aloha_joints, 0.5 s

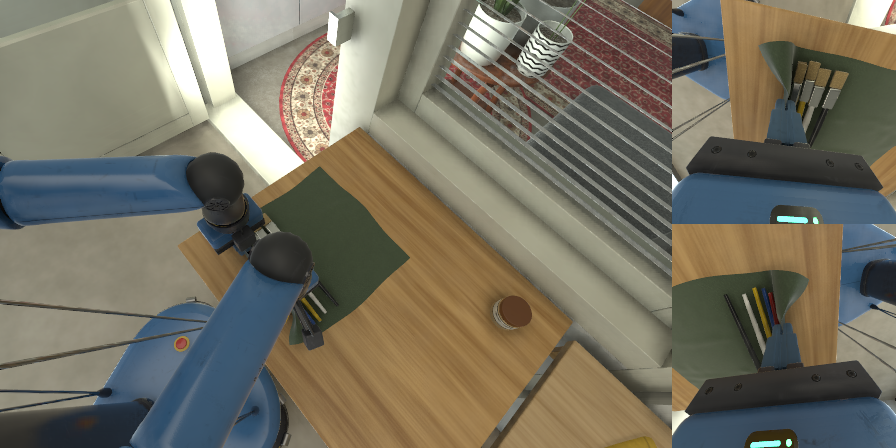R joints -26 -5 88 0 -82 -64, 361 -76 60, 0 0 -100, -100 0 0, 2. L joints -28 -5 87 0 -82 -62, 359 68 59, 0 -1 -100, 100 1 0, 2. Torso joints 841. Base. Camera 293 -200 679, 35 27 -90, 76 -65 9
[-0.484, -0.087, 1.527, 0.006, -1.437, -1.082, 0.02, -0.459, -0.095, 1.536, 0.002, -1.437, -1.109, 0.02, 0.841, 0.000, 0.000, 0.000]

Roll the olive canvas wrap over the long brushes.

[-0.461, -0.051, 1.536, 0.003, -1.484, -1.105, 0.04, -0.439, -0.062, 1.554, -0.001, -1.488, -1.128, 0.03, 0.841, 0.000, 0.000, 0.000]
